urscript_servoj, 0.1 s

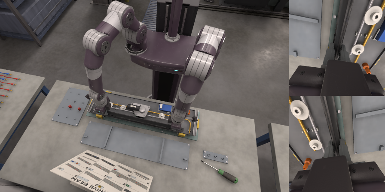R joints 21 31 57 76 -3 15 -108, 384 -318 77, 0 -1 -100, 100 -1 0, 16. L joints -13 49 24 103 2 4 -80, 388 112 77, 0 0 -100, -100 1 0, 16. Torso joints 883. Base. Camera 744 38 1015, -48 -14 -87, -23 97 -2
servoj([0.3709, 0.5441, 1.0022, 1.3316, -0.0459, 0.2551, -1.8917]) # right
rq_move(211) # right
servoj([-0.2270, 0.8469, 0.4203, 1.7986, 0.0382, 0.0759, -1.3885]) # left
rq_move(211) # left
set_torso([0.883])
set_base([0.000, 0.000, 0.0000])

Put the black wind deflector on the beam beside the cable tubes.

servoj([0.3821, 0.5468, 1.0060, 1.3391, 0.0097, 0.2519, -1.9581]) # right
rq_move(255) # right
servoj([-0.2339, 0.8478, 0.4259, 1.8051, 0.0123, 0.0674, -1.3558]) # left
rq_move(255) # left
set_base([0.000, 0.000, -0.0002])
